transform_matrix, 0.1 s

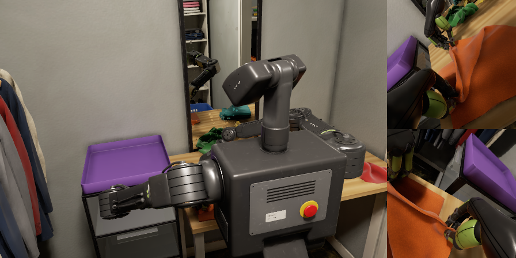R 533 40 852, 0 -2 -100, 18 98 -2, 3, tips 16 39 123, 22 56 126, 4 56 126, -13 50 122, -28 52 109. L 360 108 831, 11 -1 -99, -99 5 -11, 0, tips 11 -45 122, 21 -57 127, 4 -57 126, -12 -48 121, -27 -50 110. Base. Camera -564 313 1580, 90 -18 -40, -22 -97 -6
right matrix: -0.984 0.176 0.005 0.533 0.176 0.984 -0.018 0.040 -0.008 -0.017 -1.000 0.852; gripper: 0.003; thumb: 0.016 0.039 0.123; index: 0.022 0.056 0.126; middle: 0.004 0.056 0.126; ring: -0.013 0.050 0.122; little: -0.028 0.052 0.109
left matrix: -0.053 -0.993 0.109 0.360 -0.999 0.053 -0.006 0.108 0.000 -0.110 -0.994 0.831; gripper: 0.000; thumb: 0.011 -0.045 0.122; index: 0.021 -0.057 0.127; middle: 0.004 -0.057 0.126; ring: -0.012 -0.048 0.121; little: -0.027 -0.050 0.110
base: 0.000 0.000 0.000

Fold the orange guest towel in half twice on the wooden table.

right matrix: -0.984 0.176 0.003 0.534 0.176 0.984 -0.019 0.039 -0.007 -0.018 -1.000 0.858; gripper: 0.000; thumb: 0.016 0.053 0.118; index: 0.020 0.046 0.122; middle: 0.004 0.051 0.124; ring: -0.013 0.051 0.122
left matrix: -0.054 -0.993 0.106 0.360 -0.999 0.054 -0.005 0.108 -0.001 -0.106 -0.994 0.830; thumb: 0.019 -0.072 0.107; index: 0.020 -0.033 0.116; middle: 0.005 -0.044 0.120; little: -0.028 -0.050 0.110
